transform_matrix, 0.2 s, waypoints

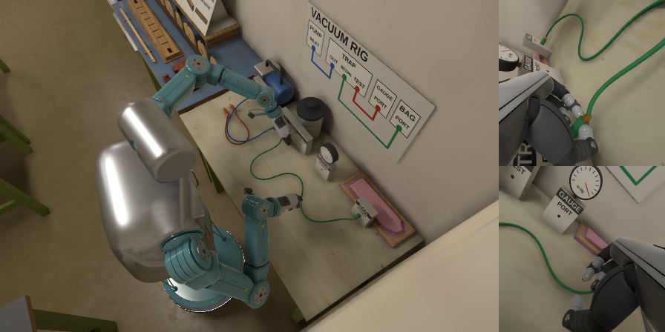R 432 -127 93, 12 0 -99, 99 2 12, 14, tips 17 26 106, 17 68 108, 6 43 74. L 568 189 36, 20 3 -98, -16 99 0, 4, tips 17 -33 107, 19 -59 108, 7 -44 66. Base. Camera 198 -499 1179, 14 48 -87, 92 -38 -6
right matrix: -0.020 0.992 0.122 0.432 1.000 0.020 0.005 -0.127 0.002 0.122 -0.993 0.093; gripper: 0.014; thumb: 0.017 0.026 0.106; index: 0.017 0.068 0.108; middle: 0.006 0.043 0.074
left matrix: -0.966 -0.161 0.201 0.568 -0.158 0.987 0.033 0.189 -0.204 0.000 -0.979 0.036; gripper: 0.004; thumb: 0.017 -0.033 0.107; index: 0.019 -0.059 0.108; middle: 0.007 -0.044 0.066
base: 0.000 0.000 0.000

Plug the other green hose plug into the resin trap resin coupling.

right matrix: -0.033 0.992 0.122 0.431 0.999 0.033 0.005 -0.127 0.001 0.122 -0.992 0.094; index: 0.018 0.068 0.108; middle: 0.006 0.043 0.073
left matrix: -0.968 -0.148 0.204 0.570 -0.145 0.989 0.031 0.190 -0.207 0.000 -0.978 0.036; gripper: 0.000; thumb: 0.017 -0.033 0.106; index: 0.019 -0.055 0.106
